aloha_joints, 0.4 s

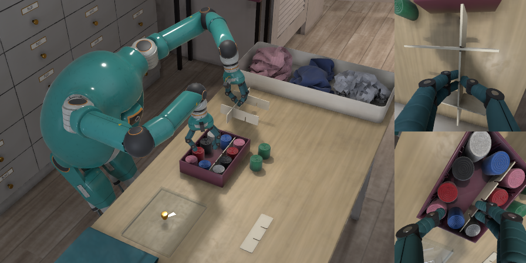R joints 119 50 -74 109 95 -87 53, 469 -31 96, 10 5 -99, 84 53 11, 56, tips 0 -37 146, 12 36 147, -12 36 147. L joints 107 90 -68 120 -87 83 -128, 488 272 106, 22 -1 -98, -97 9 -22, 0, tips 0 8 145, 12 -7 147, -12 -7 146. Torso joints 380. Base. Camera 1045 -1312 1262, -34 71 -62, 91 41 -2
[1.870, 1.563, -1.189, 2.102, -1.515, 1.449, -2.227, 0.00, 0.000, 0.008, 0.145, 0.012, -0.007, 0.147, -0.012, -0.007, 0.146, 2.082, 0.881, -1.288, 1.894, 1.657, -1.522, 0.922, 0.44, 0.000, -0.037, 0.146, 0.012, 0.036, 0.147, -0.012, 0.036, 0.147, 0.380, 0.000, 0.000, 0.000]

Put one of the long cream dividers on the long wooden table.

[1.750, 1.549, -1.230, 2.124, -1.630, 1.336, -2.208, 0.00, 0.000, -0.009, 0.135, 0.012, 0.008, 0.139, -0.012, 0.007, 0.140, 2.097, 0.813, -1.288, 1.877, 1.696, -1.554, 0.925, 0.44, 0.000, -0.037, 0.145, 0.012, 0.036, 0.147, -0.012, 0.036, 0.147, 0.380, 0.000, 0.000, 0.000]
